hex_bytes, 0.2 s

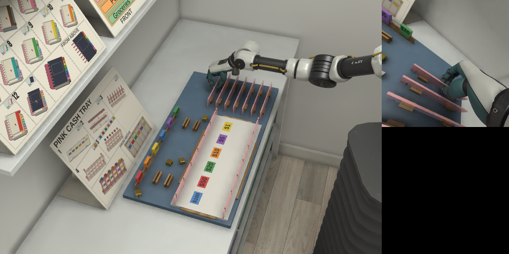R 76 1203 1472, -9 99 4, -93 -10 34, 0, tips 15 40 123, 24 54 125, 6 54 125, -10 42 56, -22 42 51. Base. Camera 1261, -2 70 71, 100 2 0

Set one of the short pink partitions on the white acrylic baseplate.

81B81A6BC800800800FFF800800800800800800800800800800800800800800800800800800
